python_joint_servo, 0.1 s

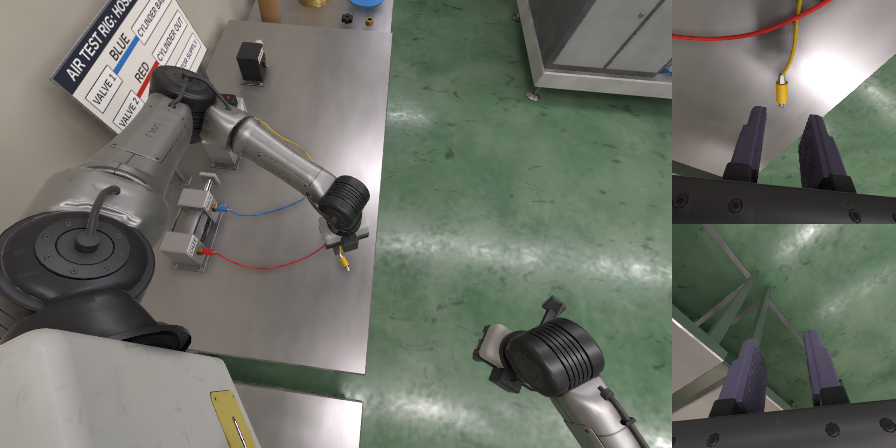R joints 65 28 -85 111 64 -90 56, 441 -63 178, 5 2 -100, 43 -90 0, 34. L joints 48 63 -82 122 -121 74 138, 356 280 99, -1 -5 -100, 97 -25 0, 31. Torso joints 492. Base. Head 58 64. Camera 193 53 770, 23 37 -90, 85 -53 0
right.servo_j([1.129, 0.493, -1.477, 1.930, 1.122, -1.567, 0.970])
right.gripper.move(0.034)
left.servo_j([0.835, 1.092, -1.433, 2.134, -2.104, 1.286, 2.405])
left.gripper.move(0.031)
torso.move(0.492)
base.move(0.000, 0.000, 0.000)
head.move(1.013, 1.116)

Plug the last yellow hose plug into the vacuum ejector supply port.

left.servo_j([0.828, 1.090, -1.433, 2.127, -2.109, 1.279, 2.409])
head.move(1.011, 1.116)
